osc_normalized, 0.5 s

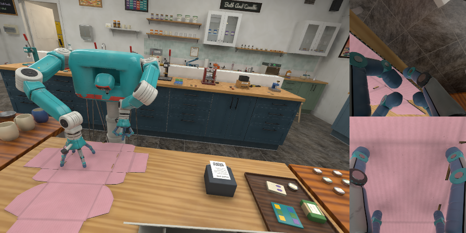R 446 -20 823, 0 0 -100, -66 -75 0, 126, tips 0 -73 123, 72 0 123, 0 73 123, -72 0 123. L 235 136 820, 37 2 -93, -93 -6 -37, 6, tips 0 0 123, 19 0 91, 0 -19 91, -19 0 91. Base. Camera 1075 429 1387, -91 2 -41, -2 100 9

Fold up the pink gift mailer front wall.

[-0.002, 0.000, -0.025, 0.009, -0.004, -0.005, -1.00, 0.000, 0.000, 0.000, 0.000, 0.000, 0.000, 0.000, 0.000, 0.000, 0.000, 0.000, 0.000, 0.022, 0.005, -0.066, 0.000, 0.000, 0.000, 0.90, 0.000, 0.000, 0.000, 0.000, 0.000, 0.000, 0.000, 0.000, 0.000, 0.000, 0.000, 0.000, 0.000, 0.000, 0.000]
